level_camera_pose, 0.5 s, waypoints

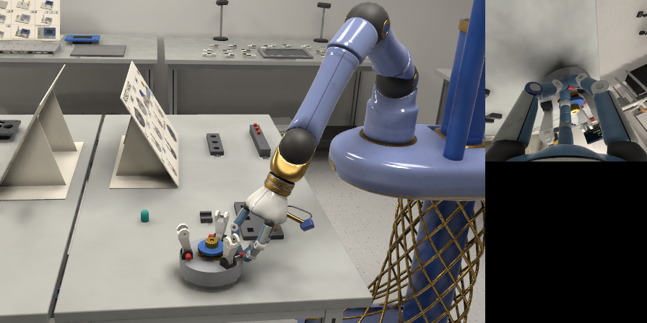R 35 645 1031, -38 90 -19, -65 -41 -64, 3, tips 0 -4 144, 11 4 146, -12 5 146. Base. Camera 1526, 2 39 92, 100 -4 0
R509661508462590481435459436003t500500500i500500500m500500500 B500500500

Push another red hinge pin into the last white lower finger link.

R507661507469591473431459440000t500502499i487498494m514497493
